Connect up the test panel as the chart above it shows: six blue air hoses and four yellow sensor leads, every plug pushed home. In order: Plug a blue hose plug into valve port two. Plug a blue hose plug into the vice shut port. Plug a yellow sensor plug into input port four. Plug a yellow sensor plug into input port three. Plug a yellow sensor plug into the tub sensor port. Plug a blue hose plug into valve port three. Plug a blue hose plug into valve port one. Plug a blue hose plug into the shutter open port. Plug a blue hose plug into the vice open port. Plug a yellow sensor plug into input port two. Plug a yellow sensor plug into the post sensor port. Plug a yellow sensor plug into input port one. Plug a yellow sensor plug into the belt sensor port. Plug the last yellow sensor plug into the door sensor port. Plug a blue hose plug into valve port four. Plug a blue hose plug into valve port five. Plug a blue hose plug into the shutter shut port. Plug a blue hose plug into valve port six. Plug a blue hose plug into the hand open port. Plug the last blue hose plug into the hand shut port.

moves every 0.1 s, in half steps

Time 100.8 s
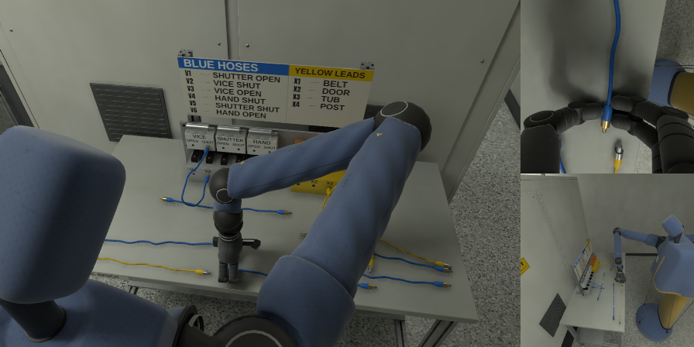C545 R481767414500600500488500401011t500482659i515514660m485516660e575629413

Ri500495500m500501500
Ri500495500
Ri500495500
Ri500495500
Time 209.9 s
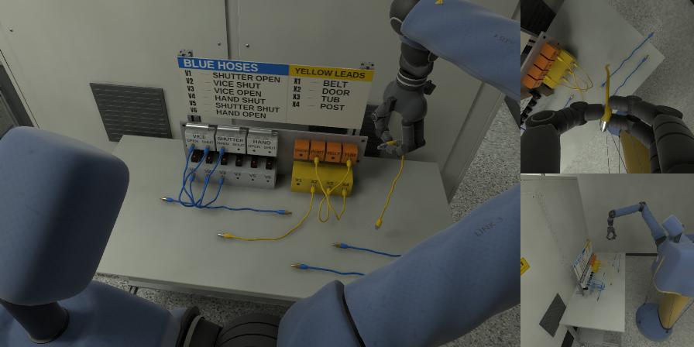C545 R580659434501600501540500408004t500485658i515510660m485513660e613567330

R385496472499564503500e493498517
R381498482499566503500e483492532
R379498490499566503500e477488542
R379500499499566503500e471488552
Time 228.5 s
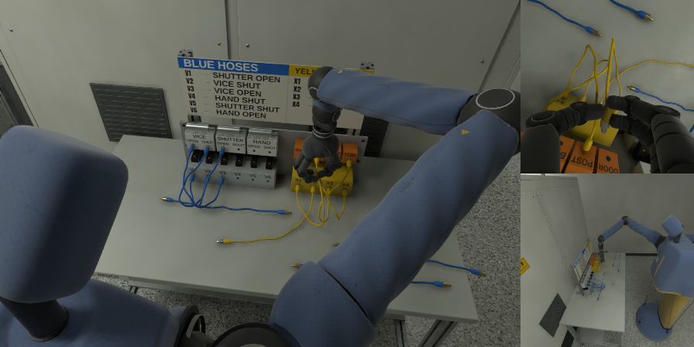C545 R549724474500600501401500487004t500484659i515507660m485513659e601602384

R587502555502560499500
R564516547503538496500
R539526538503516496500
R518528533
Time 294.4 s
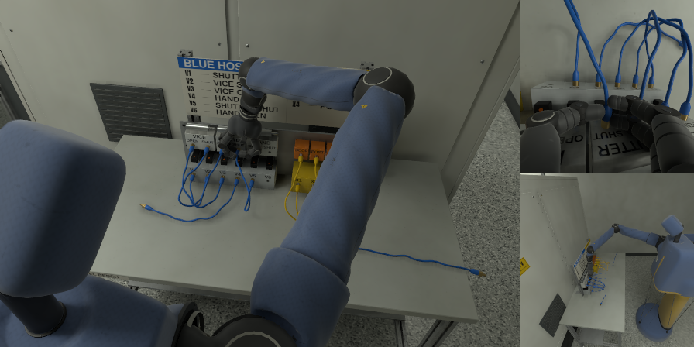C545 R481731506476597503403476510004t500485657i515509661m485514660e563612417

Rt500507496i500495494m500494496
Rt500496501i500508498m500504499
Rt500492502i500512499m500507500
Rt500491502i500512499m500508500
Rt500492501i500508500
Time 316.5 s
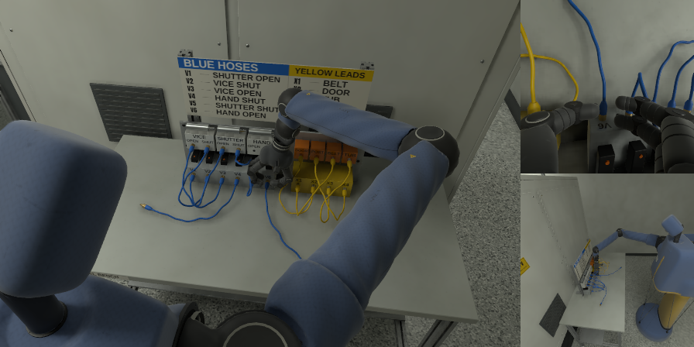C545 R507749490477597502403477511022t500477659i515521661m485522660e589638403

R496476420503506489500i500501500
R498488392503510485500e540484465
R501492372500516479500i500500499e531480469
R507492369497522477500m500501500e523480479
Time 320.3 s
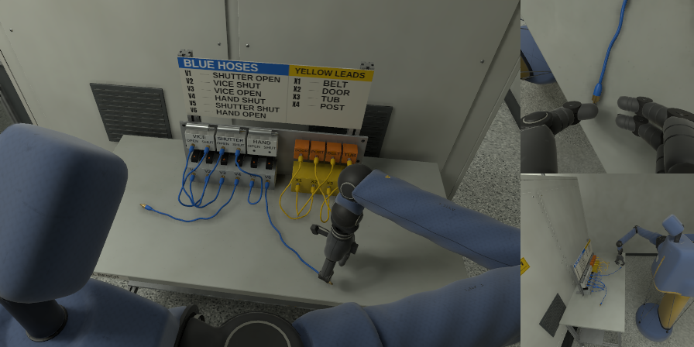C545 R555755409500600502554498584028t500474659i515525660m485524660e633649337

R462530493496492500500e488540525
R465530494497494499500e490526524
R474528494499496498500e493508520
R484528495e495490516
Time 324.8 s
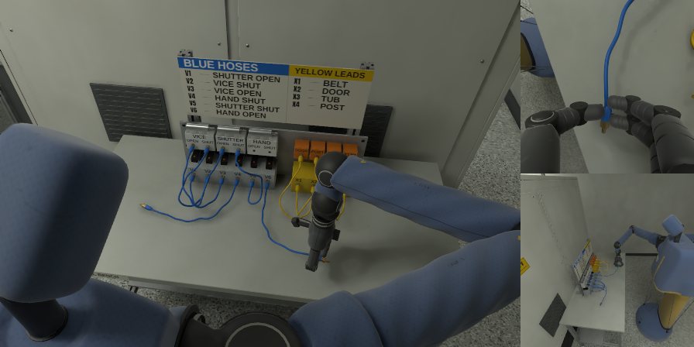C545 R543750417500600500536500593004t500485657i515509661m485514660e627645353

R448406576500464500500m500487494
R443410583500462500500t500515491i500484490m500485492
R440428582502458499500t500513493i500485492m500487493e446412581
R438442588504452498500i500486492e439386581
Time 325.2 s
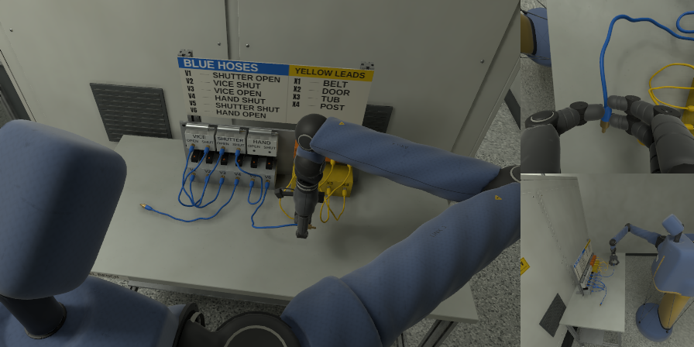C545 R532735434500600501510499600004t500485657i515509661m485513661e618634370

R434450593508438498500e430372577
R431456596511428499500t500514493i500485491e425368568
R436480584512424501500t500516490i500483489m500485491e442418547
R440480582514422504500t500518489i500482488m500483490e456466537
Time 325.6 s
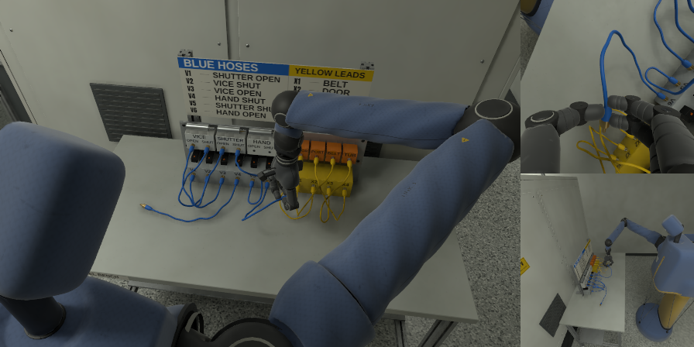C545 R518727454499600507458493590004t500485657i515509662m485513661e603609385

R441482584513418507500e470498532
R442484586513416507500e474516532
R440488587512418509500e474518532
R438488588510420510500
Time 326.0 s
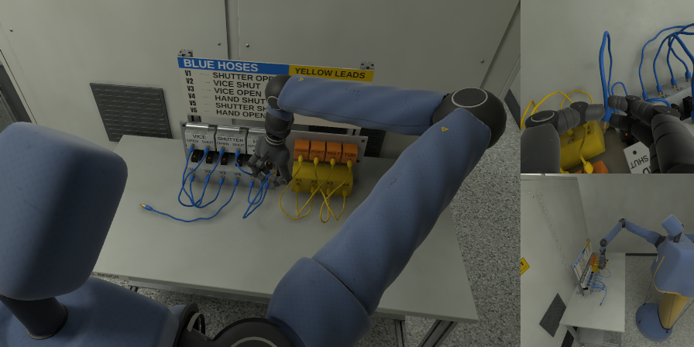C545 R506723473488599511415484549004t500485657i515509662m485513661e595608393

R437494586508424511500
R439504585507432510500
R449516578505448509500e442518552
R468532558503472505500e454522541
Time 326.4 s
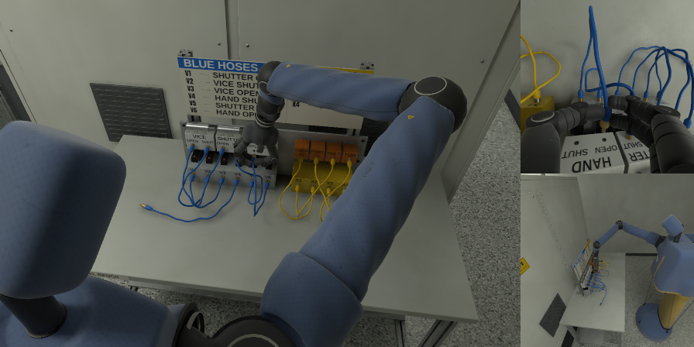C545 R494725491478597505403477507004t500485657i515509662m485513661e583609404

R485538540504490503500
R498532530
R501518522t500515492i500484490m500485492
R500508509t500512493i500486491m500487493
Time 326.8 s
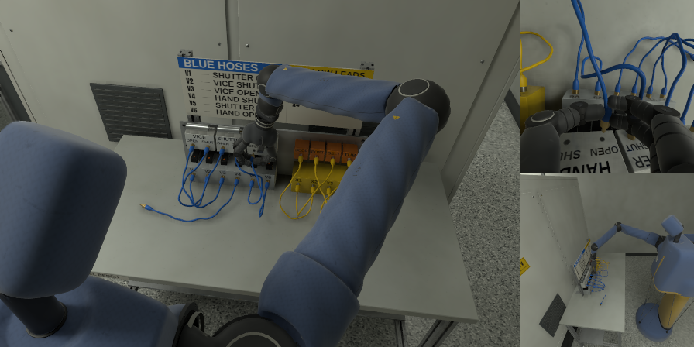C545 R494731497477597506403476505004t500485657i515509662m485513661e578613409

hold
hold
R498496505503500501500
R500494513504500500500
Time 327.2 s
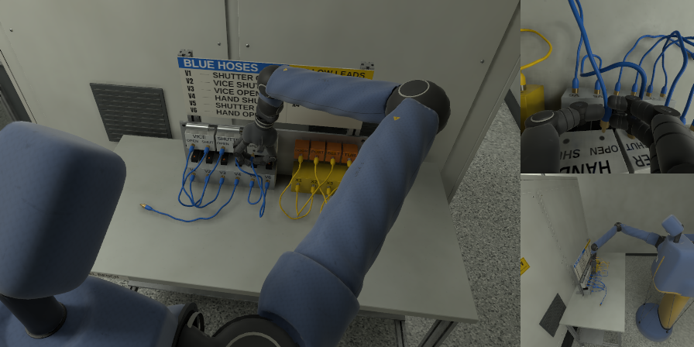C545 R494731498476597507403476505004t500485657i515509662m485513661e578614409

R500494513
R499496510
R499498507
R499498507
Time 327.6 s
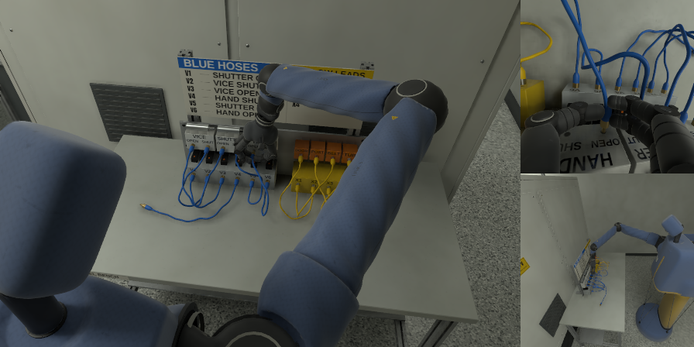C545 R494731501477597508403476505004t500485657i515509662m485513661e577614409

R499496507
R499496507t500514493i500485491
Rt500516492i500484490m500485492
R497498504t500517490i500482489m500484491
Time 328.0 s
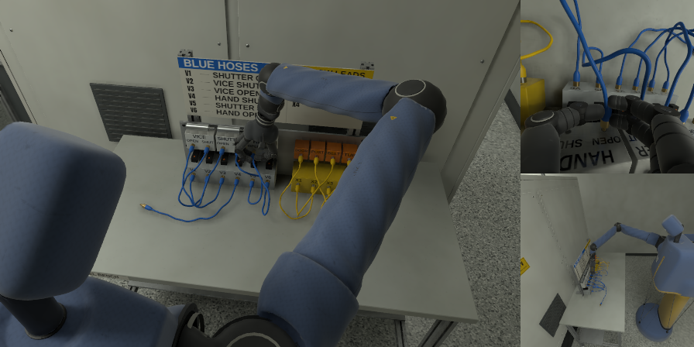C545 R495731502477597508403476505004t500485657i515509662m485513661e577614410

Rt500518489i500481488m500483490
hold
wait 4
R498496508
R499496514
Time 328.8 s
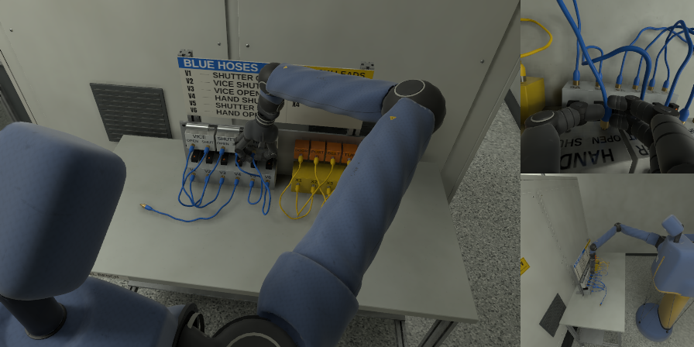C545 R495731502477597508403476505004t500485657i515508662m485513661e576614410

R500496516
R499496519
R500496521
R499498519
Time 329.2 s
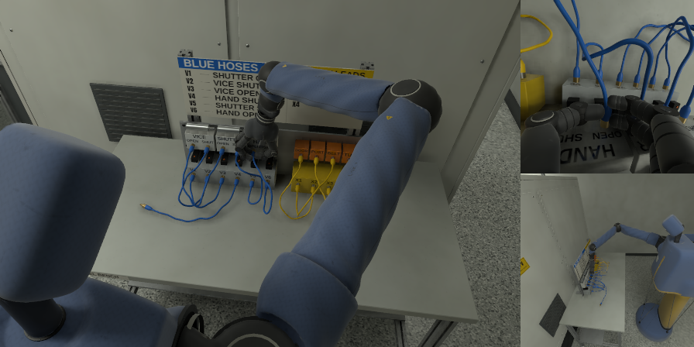C545 R495731504477597508403476505004t500485657i515508662m485513661e575615411

hold
hold
hold
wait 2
R499498510
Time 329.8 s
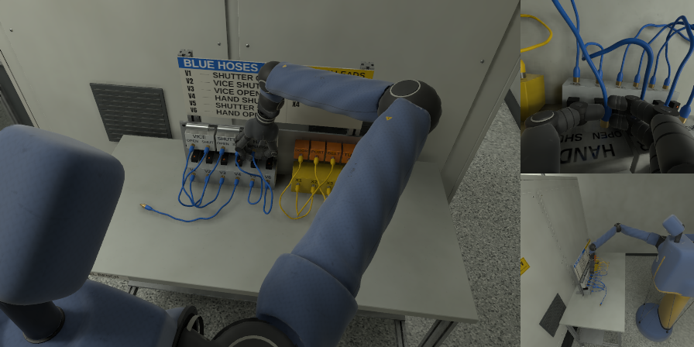C545 R495731504477597508403476505004t500485657i515508662m485513661e575615411

R498496501
R496498497e500498500
R496498493e500498500
Re498500501
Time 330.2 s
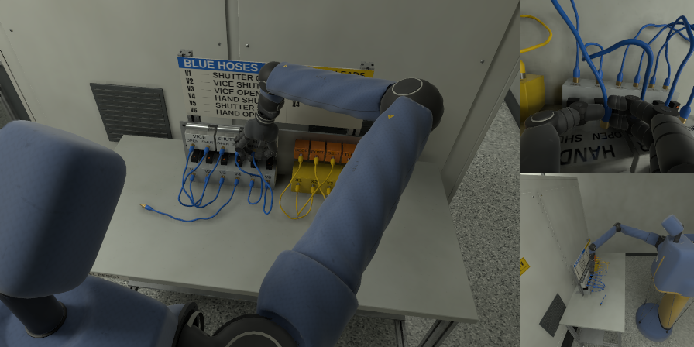C545 R495731504477597509403476505004t500485657i515508662m485513661e576614411

hold
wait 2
Rt500516491i500484489m500485491
Rt500507496i500496494m500494495
Rt500496501i500508498m500505499
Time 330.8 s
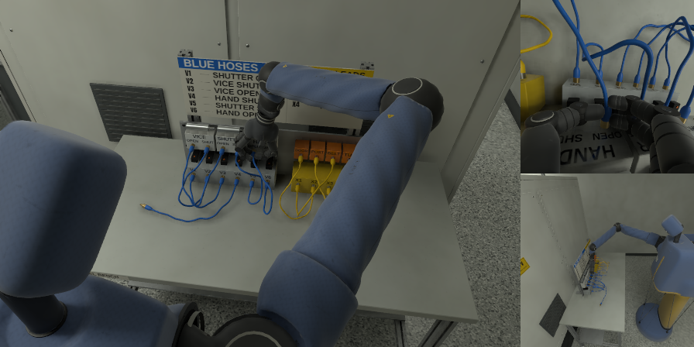C545 R495731504477597508403476505005t500484657i515510662m485514660e576614410

Rt500492502i500513498m500508499
Rt500491502i500511498m500508500
Rt500493502
Rt500498500i500503500m500502500
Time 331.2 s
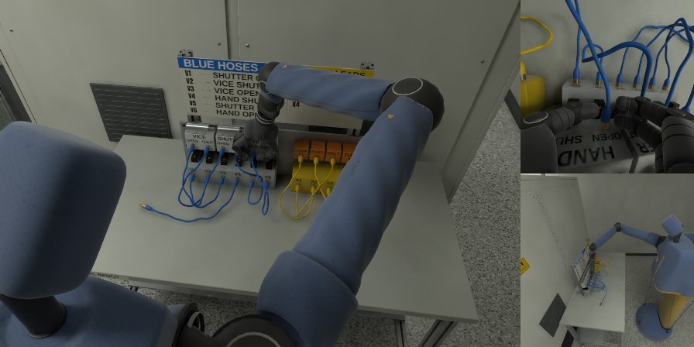C545 R495731503477597508403476505024t500476659i515522660m485522660e576614410

hold
Ri500499500
R497496499t500501500
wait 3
R498498496
R498492496
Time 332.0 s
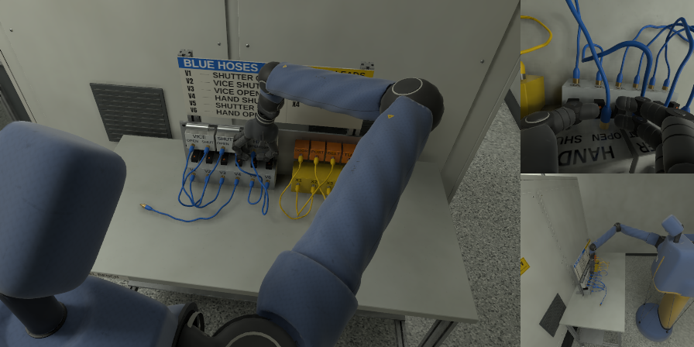C545 R495731503477597508403476505023t500477659i515522660m485522660e576614410

R497480495
R492468493
R484460491500498500500
R460464485499492498500
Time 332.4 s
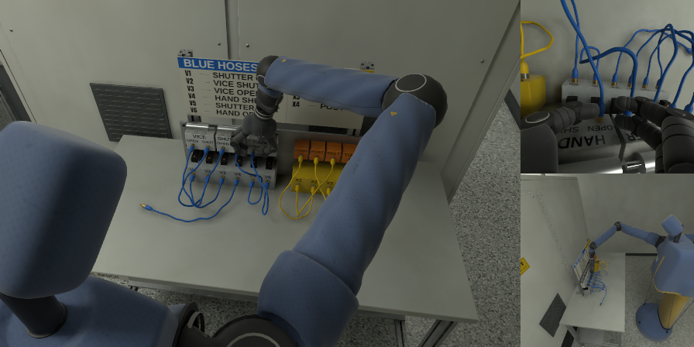C545 R493725502477597508403476503023t500477659i515522660m485522660e576611409

R428476480498484496500e451482527
R395488475499472494500e427476537
R379492470500462491500
R373496466499454489500
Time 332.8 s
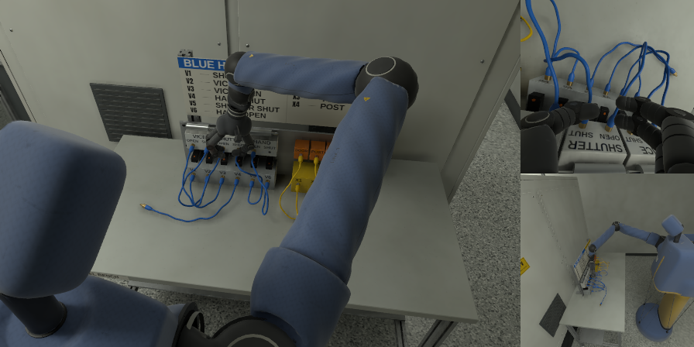C545 R471723497480598503404481482023t500477659i515522660m485522660e563605416

R372500465499450489500
R372502465501448488500e375478542
R370502466501448488500e370478536
R371506467503450489500e367482531
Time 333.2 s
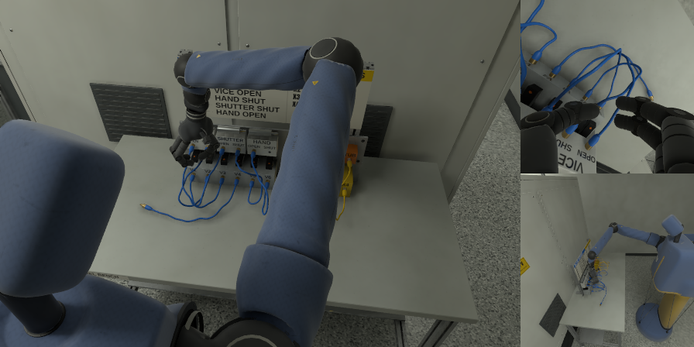C545 R444724490489599497416489447022t500477659i515522660m485522660e537600425

R372516465503450489500e366490525
R380528467504452491500e373500521
R393542471505458493500e384514517
R401558472506462494500
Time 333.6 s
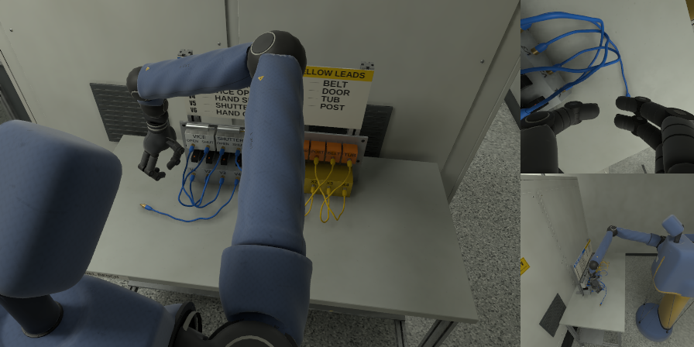C545 R420731484497600497438495422022t500477659i515522660m485522660e510599429

R405576472506464494500
R409582474504470495500
R420576478505480497500
R438558481504488498500
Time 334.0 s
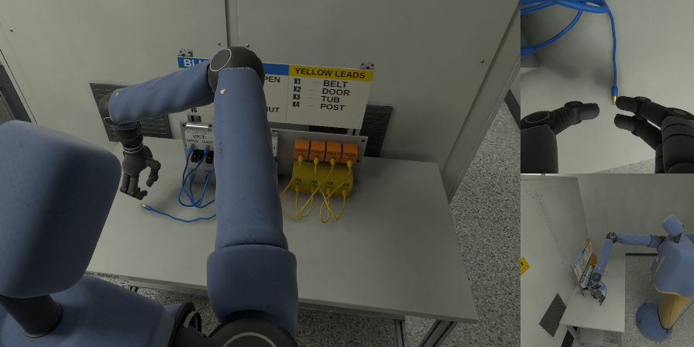C545 R402748479500600499454499411022t500477659i515522660m485522660e490609432

R461536487e455526501
R479520491503498501500e473516501
R493506495e496512502
Re501510502
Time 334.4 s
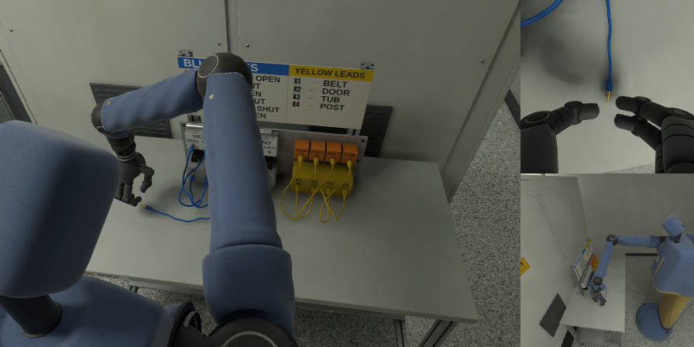C545 R398752478500600500456500410022t500477659i515522660m485522660e483612432

hold
hold
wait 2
R501498497
hold
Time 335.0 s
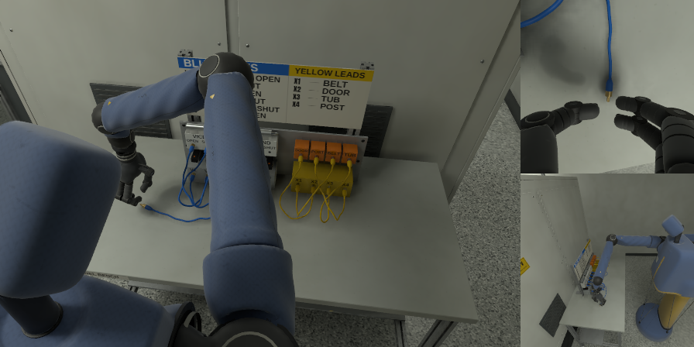C545 R399752478500600500456500410022t500477659i515522660m485522660e484612432

hold
hold
R510510493
R520524487
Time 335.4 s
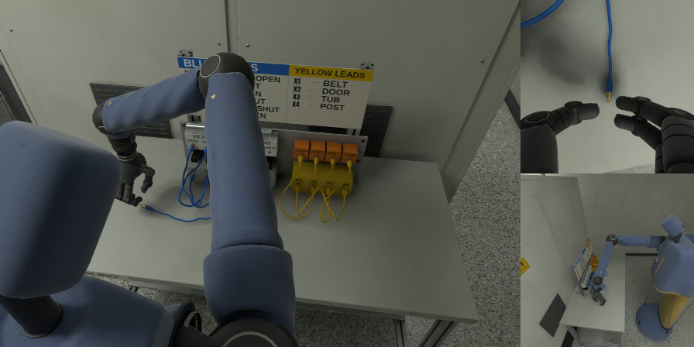C545 R399753477500600500456500410022t500477659i515522660m485522660e485612432

R525536484
R525540484
R519542485
R510538490
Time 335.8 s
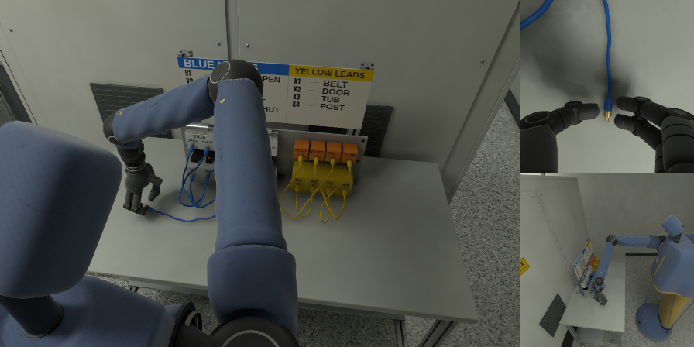C545 R405762475500600500456500410022t500477659i515522660m485522660e489618434

R503532494
R501522497
R499510498
hold
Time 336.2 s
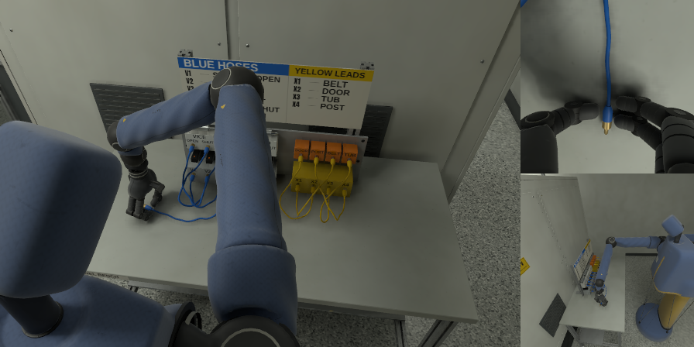C545 R405767474500600500456500410022t500477658i515521660m485522660e489621434

hold
R499500498t500504500i500496500m500496500
hold
Rt500504500i500496500m500496500
Rt500503500i500496500m500496500
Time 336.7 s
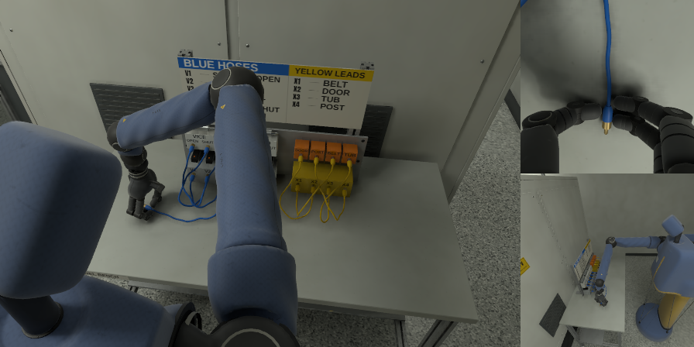C545 R405767474500600500456500410015t500481658i515518659m485518659e489621434

R499500498t500503501i500496501m500496501
Ri500496501m500496501
Rt500498500i500496500m500501500
Ri500495500
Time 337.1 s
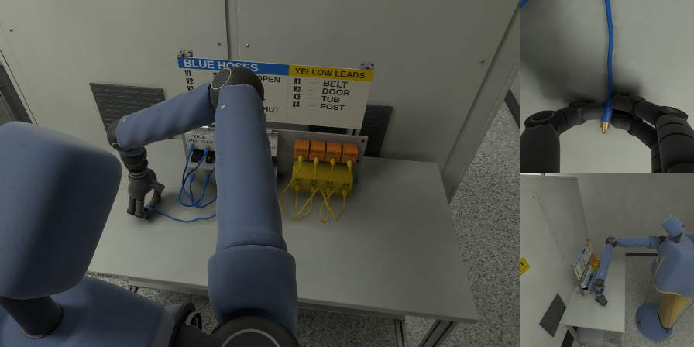C545 R405767474500600500456500410010t500482659i515514660m485516660e489621434

R499502498i500495500
Ri500495500
Ri500495500
Ri500495500
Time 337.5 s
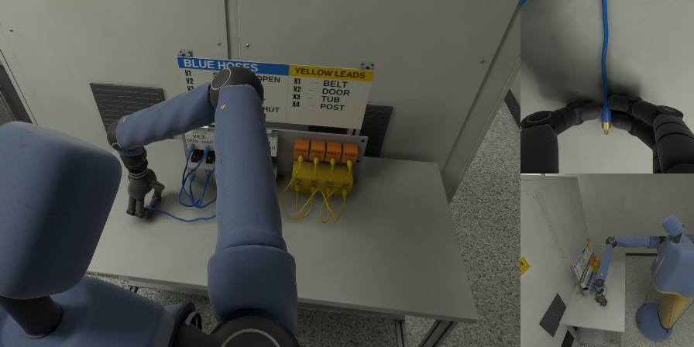C545 R405767474500600500456500410011t500480658i515509660m485517660e489621434

hold
Ri500495500
Rt500505499i500498499m500498500
Rt500512494i500493495m500492496
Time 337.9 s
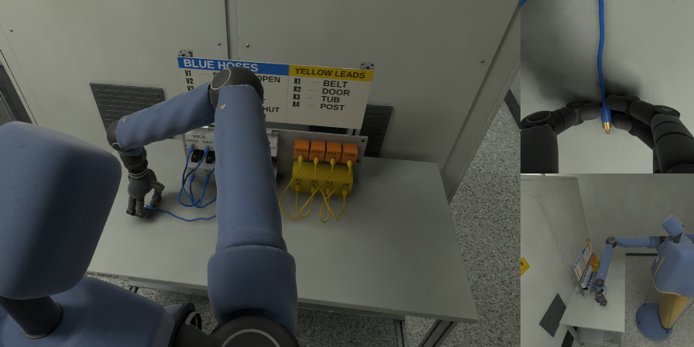C545 R405767474500600500456500410010t500480658i515507660m485517660e489621434

Rt500519490i500487492m500486493
Rt500520489i500485491m500484492
hold
hold
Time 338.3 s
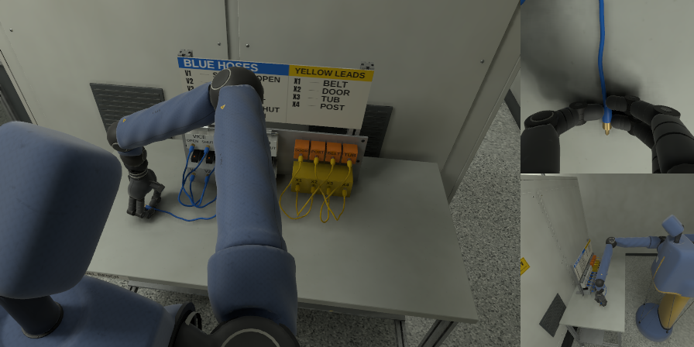C545 R405767474500600500456500410005t500484657i515507659m485516659e489622434

Ri500485491e505522504
hold
Re506524503
R499500498500500500500
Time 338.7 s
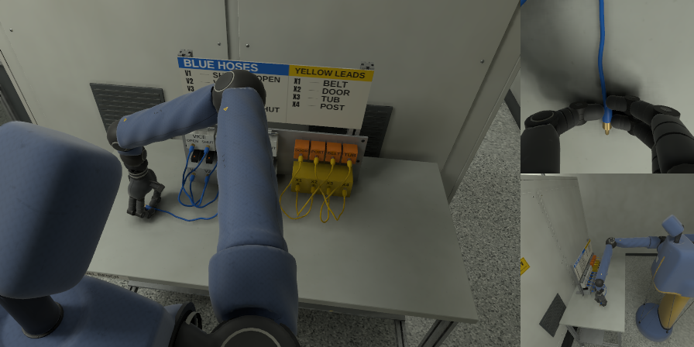C545 R405767474500600500456500410005t500484658i515507659m485516659e491624435

hold
hold
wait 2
R499490498
R499474498
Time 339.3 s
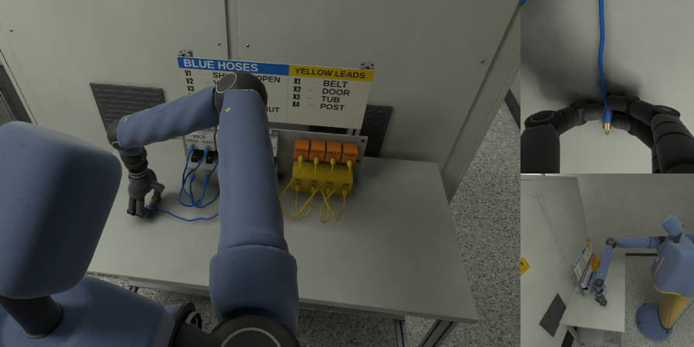C545 R405767474500600500456500410005t500484658i515507659m485516659e491624435

R505458484500504500500i500485492m500485493
R516450457500510500500t500513493i500488494m500488495
R531446431500516500500
R547442411499522498500t500516491i500486492m500486493
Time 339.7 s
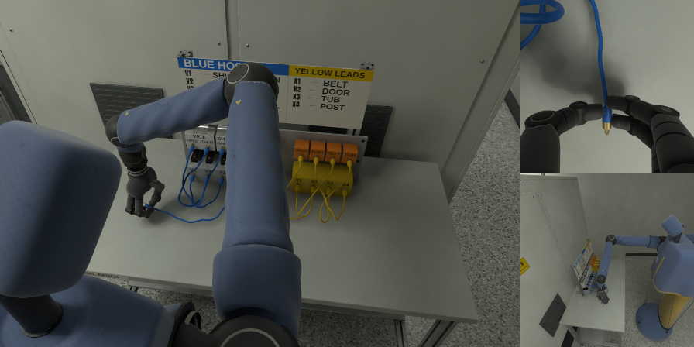C545 R409757466500600501450500414005t500484658i515507661m485516660e499618434

R563442407497528499500t500518489i500484490m500484492e584462491
R579442414497532499500t500519488i500483489m500483491e600462487
R593440427497536499500e610466481
R600442437497538499500e612470476
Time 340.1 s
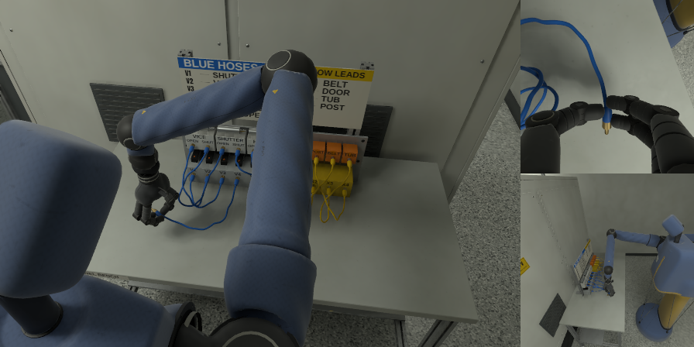C545 R425745449500600501431501427004t500485658i515507660m485516660e520609431

R606440452497538499500e617468469
R609440471497538499500e616468462
R613442494497540499500e613470457
R616442512496540497500e615472452
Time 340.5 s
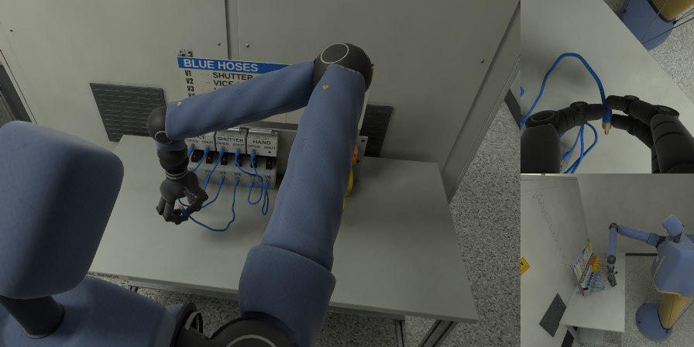C545 R448733442499600501414500449004t500485658i515507660m485516660e545602423

R615442529496538497500e604474448
R613446537497538499500e598476445
R607452547498536501500e590484447
R597466552499530503500t500517489i500484490m500484492e578500455
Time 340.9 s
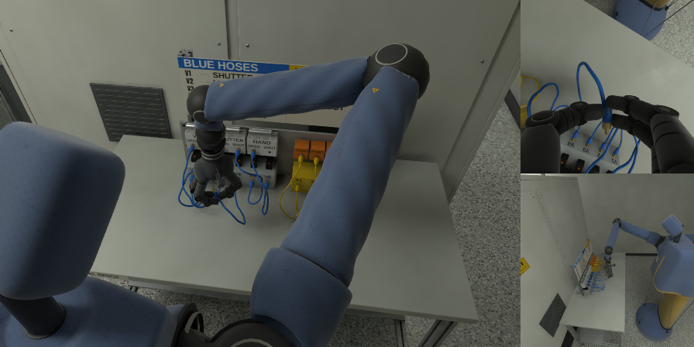C545 R472722449499600500403499474004t500485658i515506660m485516660e567597411

R588478566498526505500t500515491i500486492m500486493e570512462
R581492583499524512500t500513493i500488493m500488495e565522465
R580502598500526516500
R581506604502528520500m500487494
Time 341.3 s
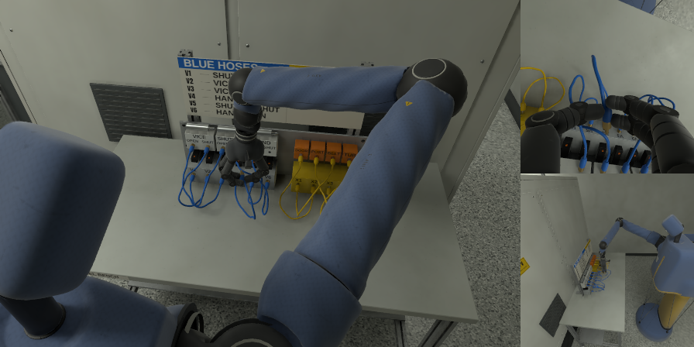C545 R490720466490600500401490493005t500484658i515507661m485516660e581601403

R576510602504526520500t500515491i500486492m500486493e554546473
R573514597507522517500t500517489i500484490m500484492
R555522581507516512500t500519488i500483489m500483491
R534538559504510507500
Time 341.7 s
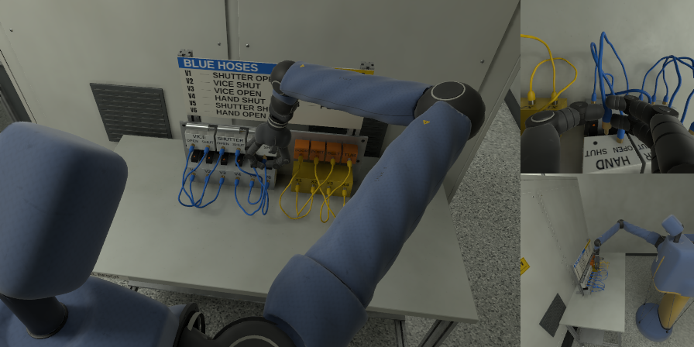C545 R506724487478597504403477509004t500484658i515506661m485515660e589610399

R515540540
R503530530
R499514519
R499506507t500516490i500486491m500485493
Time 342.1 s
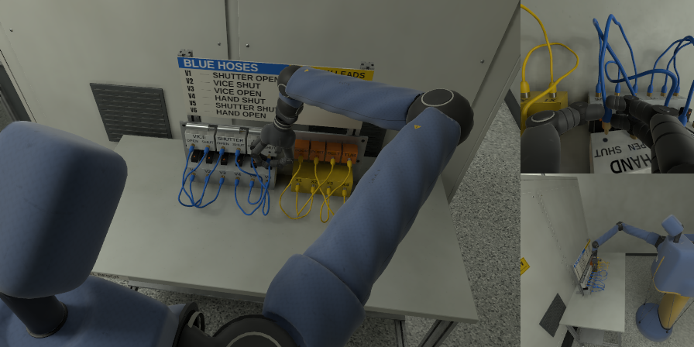C545 R508731495476597505403476511004t500484658i515506661m485515660e587615402

R497498499t500514492i500488493m500487494
hold
hold
R497498499
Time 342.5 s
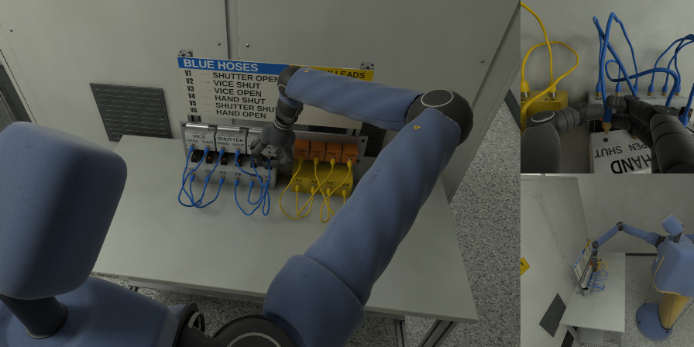C545 R508731495477597506403476511004t500484658i515506661m485515660e587615402

hold
R496498500
hold
hold
hold
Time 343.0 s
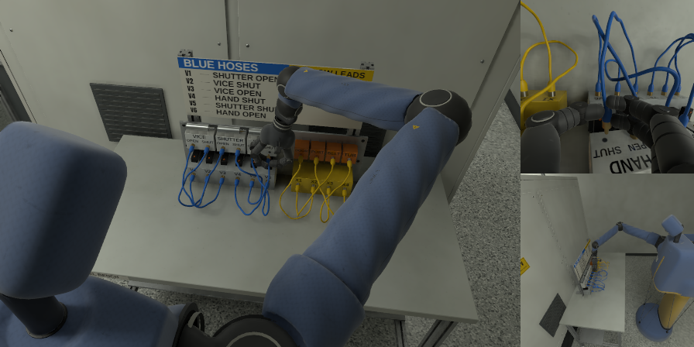C545 R508731495477597506403476511004t500484658i515506661m485515660e587615403

R496492505496506502500
R495490512494512501500e483500514
R498492513496510500500
R498496508t500516491i500486491m500486493
